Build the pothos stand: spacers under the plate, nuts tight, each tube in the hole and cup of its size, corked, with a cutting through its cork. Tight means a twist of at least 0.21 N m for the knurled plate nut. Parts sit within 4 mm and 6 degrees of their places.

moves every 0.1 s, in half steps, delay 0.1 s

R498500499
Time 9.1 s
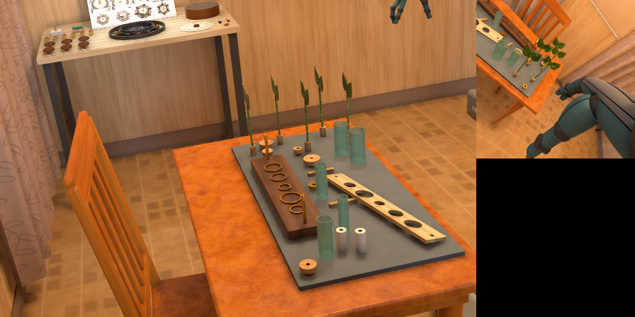C526 R612635726500600500401500488081t513490603i518589604m503589605e704586692

R498494499
R497480501e500482500
R497462501e500464500
R497446501e500448500
R498440499e500446500
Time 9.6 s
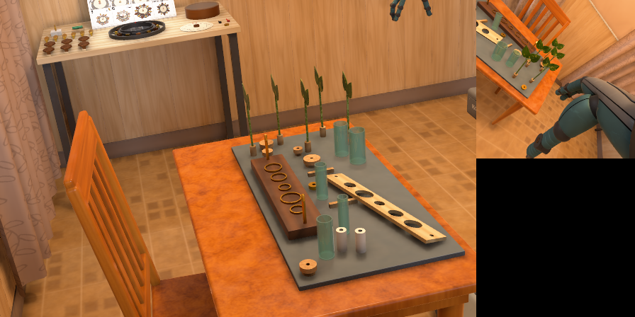C526 R612632726500600500401500488081t513490603i518589604m503589605e704584692

R498440499e500446500
R498444499e500446500
R497452501e500446500
R497466501e500454500
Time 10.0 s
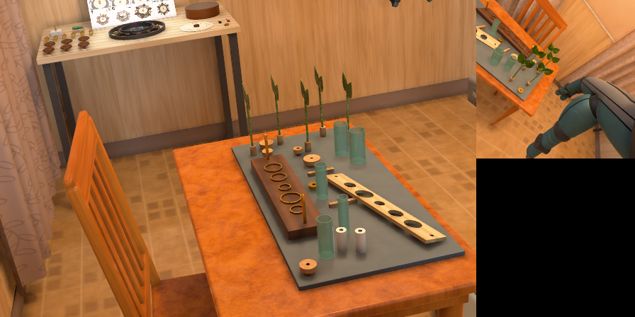C526 R612622726500600500401500488081t513490603i518589604m503589605e704575692

hold
R498496499
hold
hold
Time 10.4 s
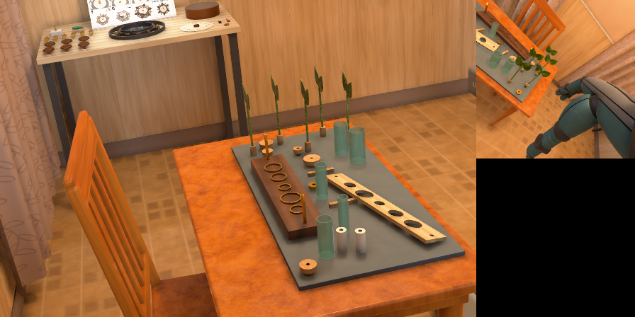C526 R612618726500600500401500488081t513490603i518589604m503589605e704569692

hold
hold
B505504500
B514510500
B526519500
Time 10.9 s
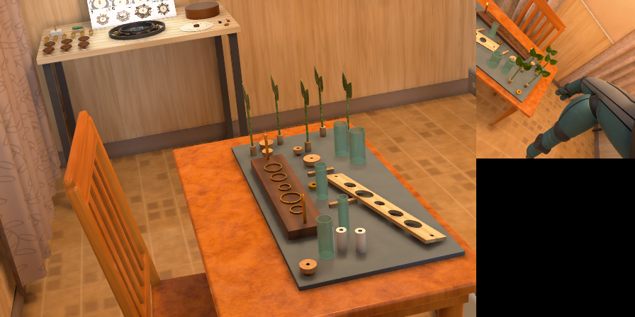C526 R612617726500600500401499488081t513490603i518589604m503589605e704569691

B536526499
B544532499
B549536499
B553539500
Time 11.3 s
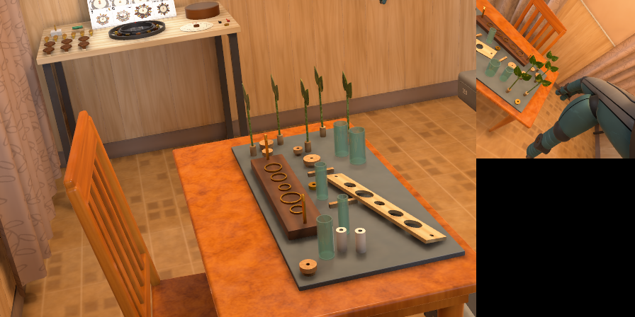C526 R599617714500600500401500488081t513490603i518589604m503589605e692569680

B555540499
B555540499
B552538499
B547534500
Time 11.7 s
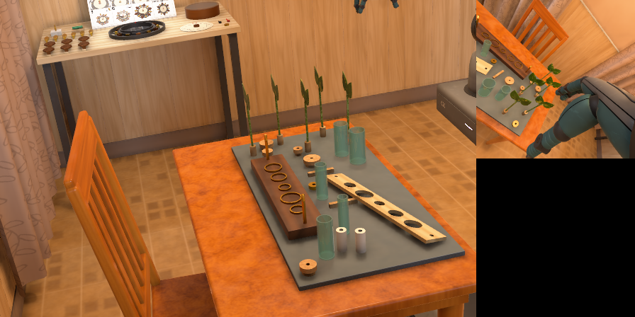C526 R579617696500600500401500488081t513490603i518589604m503589605e672569662

B539528500
B530521499
B519514499
B509506500
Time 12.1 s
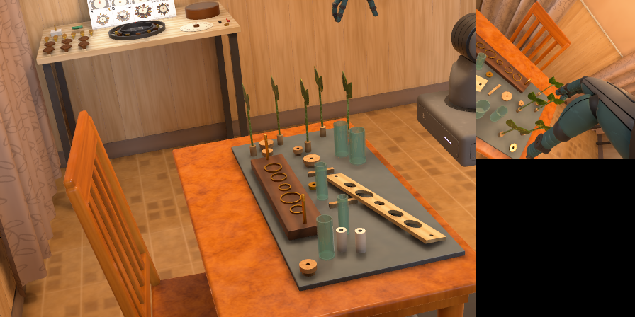C526 R564617682500600500401500489081t513490603i518589604m503589605e657569649

hold
hold
hold
hold
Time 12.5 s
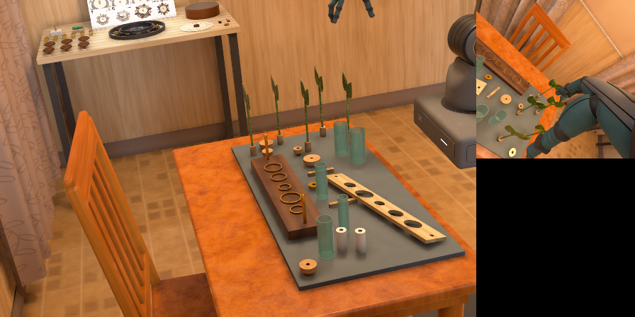C526 R563617681500600500401500489081t513490603i518589604m503589605e655569647

E498501
E481508
E452520
E420533
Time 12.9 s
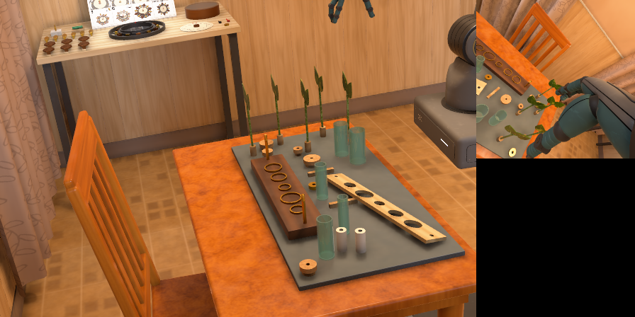C526 R563617681500600500401500489081t513490603i518589604m503589605e655569647

E399541
E398541
E419533
hold
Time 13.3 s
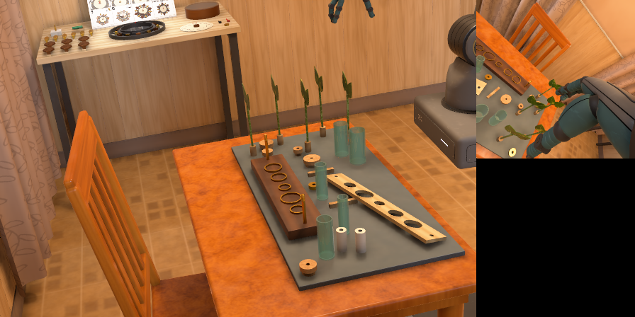C526 R563617681500600500401500489081t513490603i518589604m503589605e655569647

hold
hold
hold
hold
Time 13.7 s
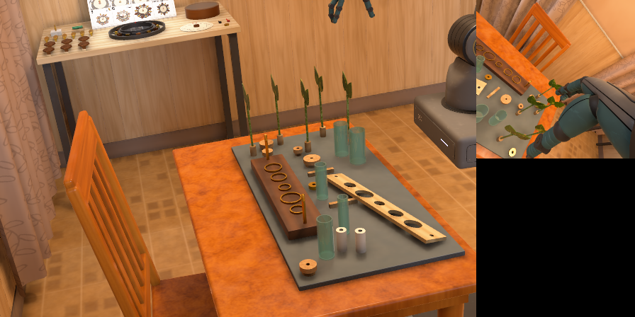C526 R563617681500600500401500489081t513490603i518589604m503589605e655569647

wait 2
R497504495
R496508489500498500500t500501500
R493516475500496500500i500499500m500499500
R488524464500494500500t500501501i500498501m500498500
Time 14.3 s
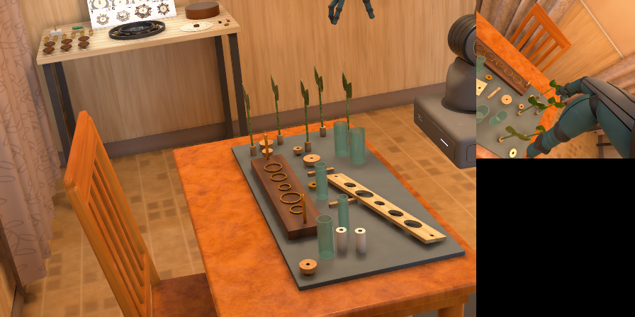C526 R562618680500600500401500488081t513490603i518589604m503589605e655569647

R485536448500492500500
R481546437500488500500t500502501i500498501m500497500
R479552427500488500500
R475556419500486500500t500503501i500497500m500498500
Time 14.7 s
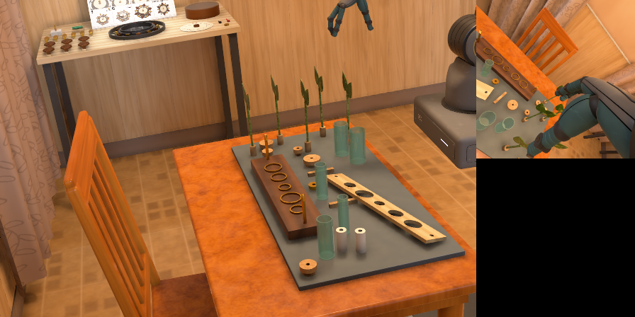C526 R560625671500600500402500483081t513492604i518587605m503587605e656569647

R476556413500486500500t500504501i500498501
R477556409500486500500t500514503i500492502m500495501
R478556411498486500500t500502500i500499500m500499500
R478556415498486500500t500509501i500493501m500496500
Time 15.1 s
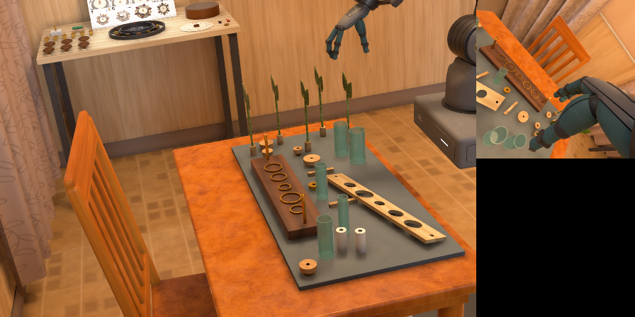C526 R556634656500600500403500475070t513500606i518581607m503583606e655569647

R478554421498486500500t500495498i500504498m500499499
R479550427500488500500t500499500i500501500m500499500
R480542435500490500500t500511500i500493500m500495500
R484534444500492500500t500499500i500501500m500499500
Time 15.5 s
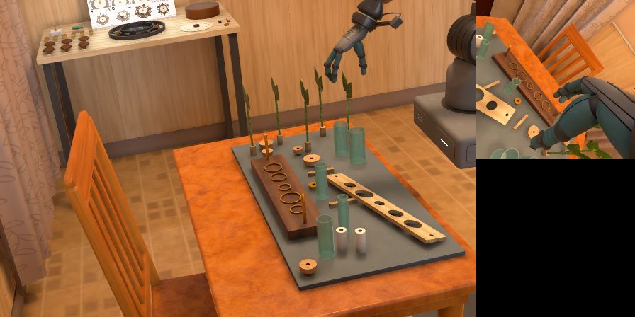C526 R553644642500600500406500467069t513499606i518581606m503582605e649567649

R488524460498494500500t500505500i500497500m500497500
R491516475498496500500t500492498i500504499m500502500
R494508489m500501500
hold
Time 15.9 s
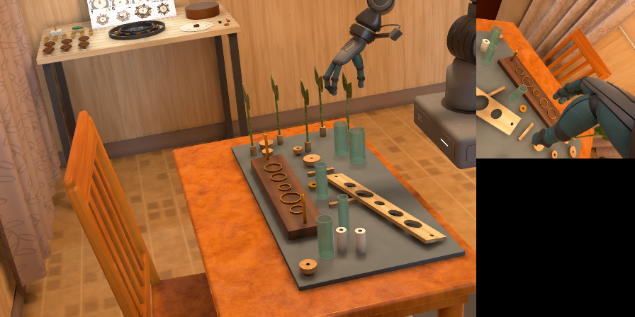C526 R551648635500600500407500464065t513502605i518579606m504580605e644565649

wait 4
R498498500
hold
hold
hold
R497502495500498500500t500501500i500499500
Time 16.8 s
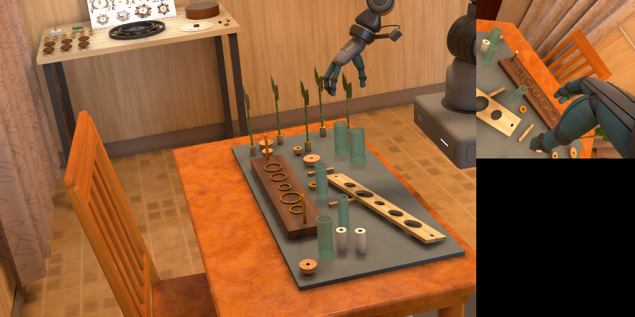C526 R551648635500600499407500464070t513498604i518581606m504580605e643565649

R495506487500496500500m500499500
R494512473500494500500t500501500
R494518460500492500500t500502500i500499500m500498500
R492524442500488500500t500505501m500499500
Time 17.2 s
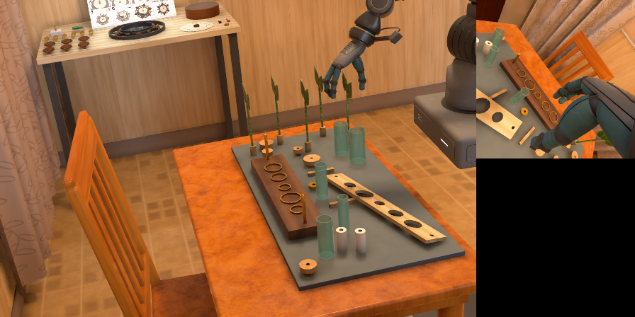C526 R550649632500600500408500462068t513499604i518580606m504580605e642565649

R489530429500486500500t500511501i500495501m500497500
R489534417500484500500t500502500i500497500
R490536412500482500500t500508500i500496500m500497500
R490536410500482500500t500498499i500502499
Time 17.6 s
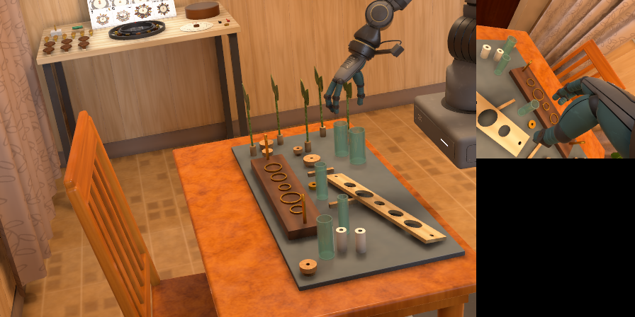C526 R549654619500600500411500454058t513505605i518576606m504577605e635563647

R489536408498482500500t500499500i500498500m500497500
R487536409498482500500t500506500i500496500m500497500
R487536409498480500500t500501500i500499500m500498500
R486532413500482502500t500501500
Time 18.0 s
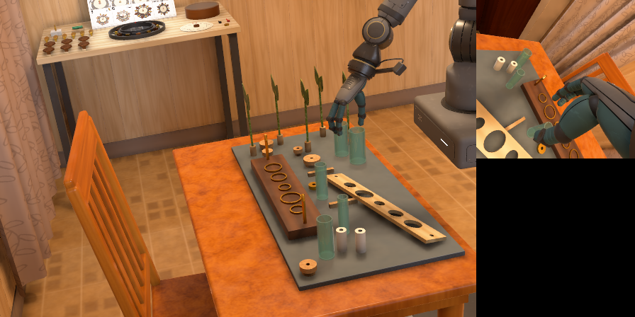C526 R547661603501600500417500444052t513509605i518573606m504574605e623562642

R487526415500482502500t500507500i500495500m500496500
R487522425498486502500t500499500i500499500m500498500
R489520439498488500500t500502500
R491514457498492500500t500496500i500499500
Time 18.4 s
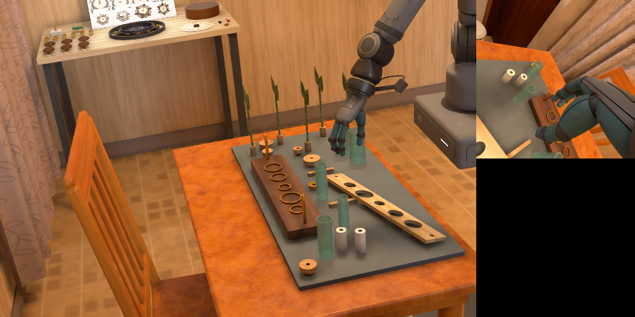C526 R545666589500600500423500436048t513511605i518572606m504571605e617564625

R494508471
R497504484
hold
hold
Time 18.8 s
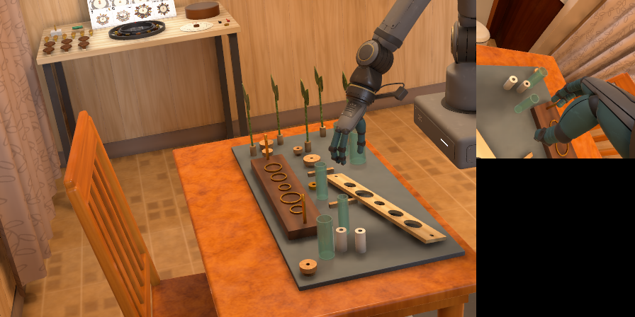C526 R544668584500600500425500434050t513508605i518570606m504571605e615566618

R498498502500498500500
hold
hold
hold
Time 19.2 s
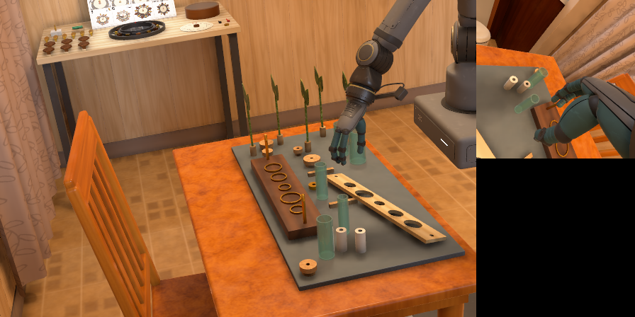C526 R544668584500600500425500434050t513508605i518570606m504571605e615566618

R499502494500498500500
R499506486500496500500t500501500m500499500
R498510470500492500500t500504500i500497500m500498500
R497514456498486500500t500501500i500499500
R495520438498480500500t500504500i500497500m500498500e488526443
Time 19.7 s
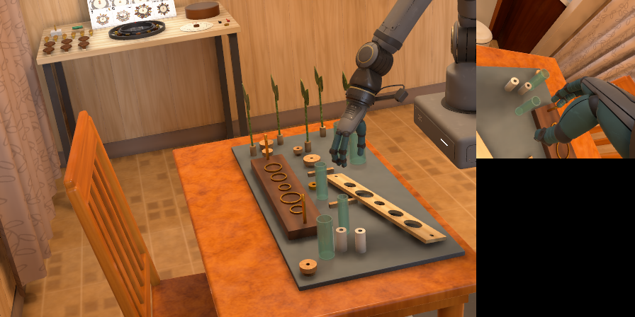C526 R544669581500600500427500432048t513509605i518570606m504570605e614566616

R495526424500476500500t500510499i500493499m500495499
R496532411500474500500t500502500i500498500m500499500
R496538411500474500500t500498500i500502500
R496544421498476500500
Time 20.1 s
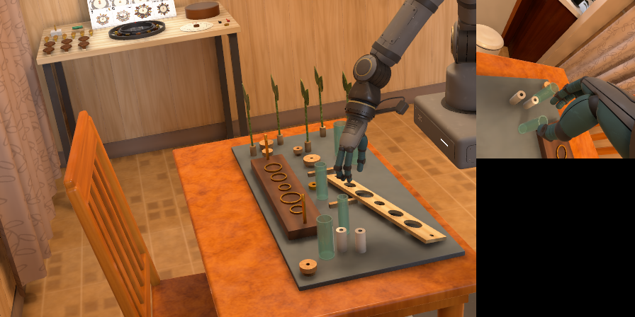C526 R543673569500600500436500423037t513516605i517564605m504567605e612572606

R493550434498480500500i500502500
R494556450498486500500
R495560464500492500500
R498554478
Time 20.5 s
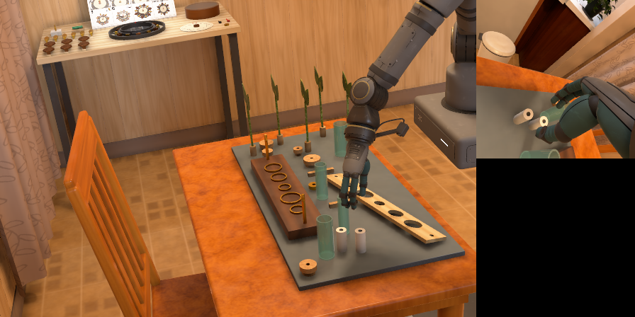C526 R542682556500600500446500416044t513512605i518568606m504568605e607580596

R500546488498498500500
R499532494
R500522498
R498512500500500500500
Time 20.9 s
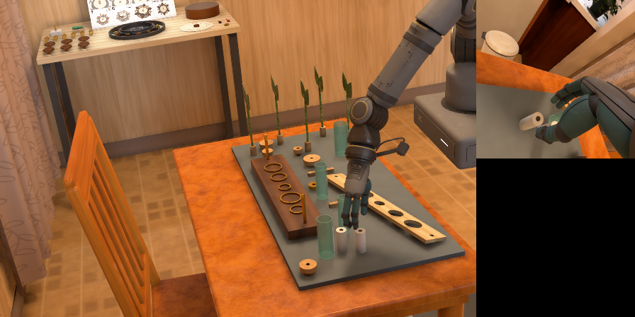C526 R542690553500600500448500415044t513511605i518568606m504568605e604586591

hold
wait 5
R501498504
hold
hold
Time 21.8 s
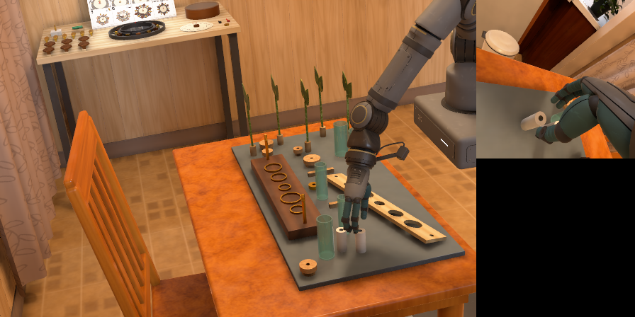C526 R542692553500600500448500415044t513511605i518568606m504568605e604587590

hold
R500502502
R500506502
R500514502
R502520502
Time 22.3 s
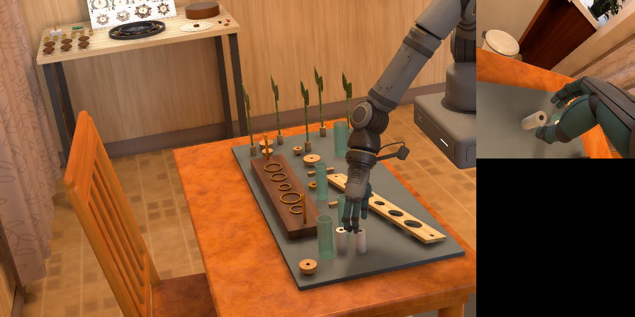C526 R542692553500600500448500415044t513511605i518568606m504568605e604587590

R502528502
R502532502
R500534502
R498528500
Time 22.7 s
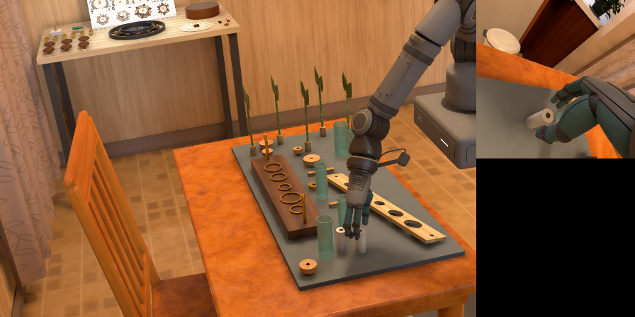C526 R543697553500600500448500415044t513511605i518568606m504568605e603590588

R498522500
R498514500
hold
hold
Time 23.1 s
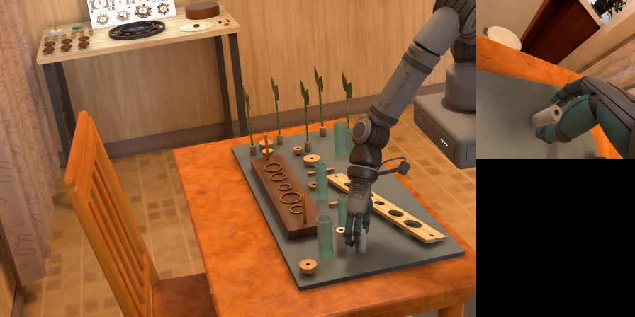C526 R543701553500600500448500415044t513511605i518568606m504568605e602593586

hold
Rt500503500i500497500m500497500
Ri500499500m500499500
Rt500509498i500494499m500497499
Rt500501500i500499500m500499500
Rt500507499i500494499m500497499
Rt500498500i500499500m500499500
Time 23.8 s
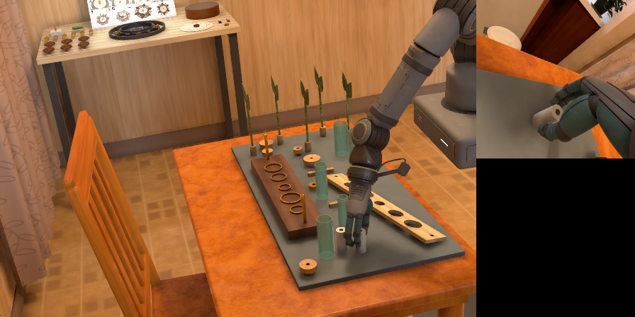C526 R543702553500600500448500415032t513518604i517562605m504564605e602594586

Rt500502500i500498500
Rt501508499i500495500m500497500
Rt500503500i500496500m500496500
Rt500502500i500496500m500496500
Rm500496501
Rm500496501
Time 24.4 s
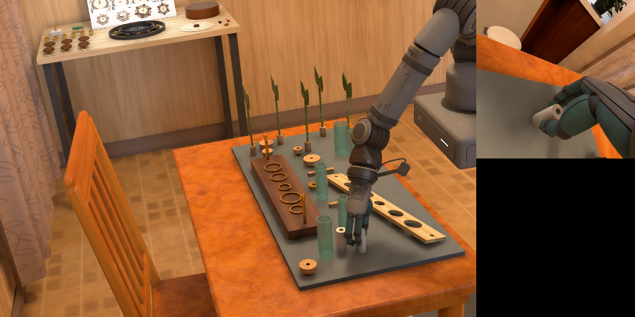C526 R543702553500600500448500415025t513522604i517558605m504561605e602594586

Rt500505499i500497499m500499499
Rt500500501i500500501m500498500
Rt500502500i500498500m500498500
Rt500508498i500494498m500495499
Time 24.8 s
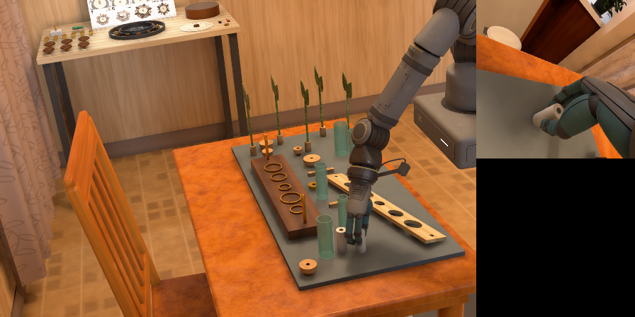C526 R543702553500600500448500415020t513524604i517556605m504558605e602594586

Rt501517495i500488496m500492498
Rt501515495i500490497m500494498
Rt501513496
Rt501513496i499491498m500494498
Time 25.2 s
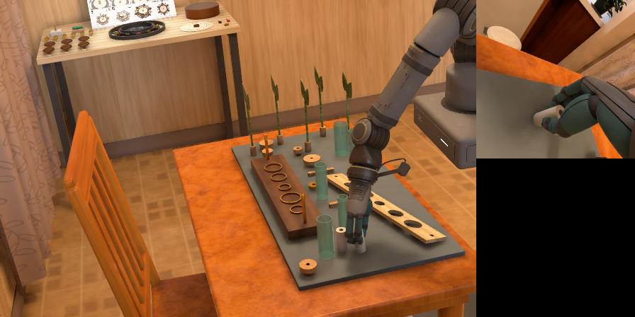C526 R543702553500600500448500415013t513527603i518552604m504554605e602594586

Rt501514495
Rt501515495i499490497m500493498
Rt501516495
Ri500489496
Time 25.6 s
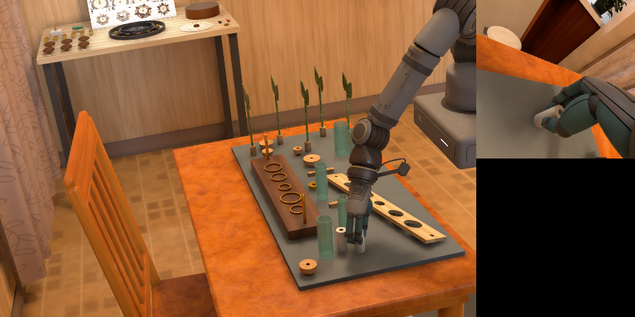C526 R543702553500600500448500415013t513527603i517552605m503554605e602594586

Rt502517494
Rm501493497
R500498502
R500494502
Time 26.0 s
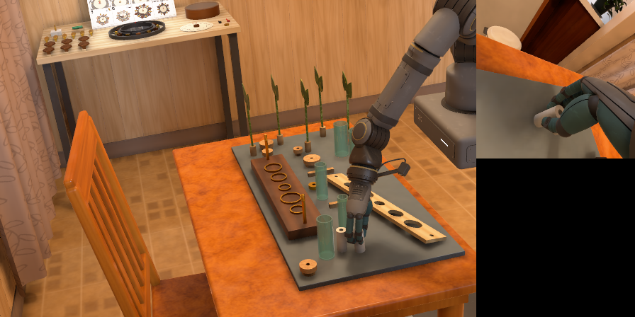C526 R543701553500600500448500415013t513527604i518551605m503553605e602594586

R500486502
R501476504
R501466504
R501452504
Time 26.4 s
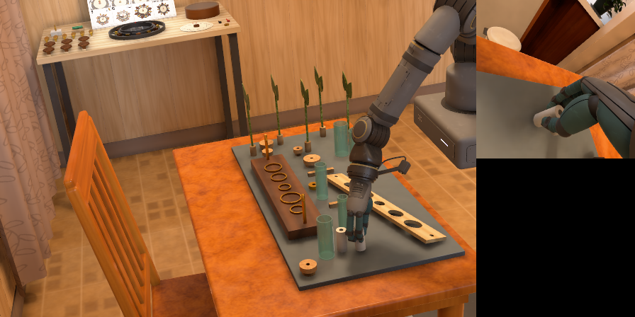C526 R543700553500600500448500415013t514527604i518551605m504553605e602592587

R500440502e519460523
R498432502
R498430500
R496428503500502500500
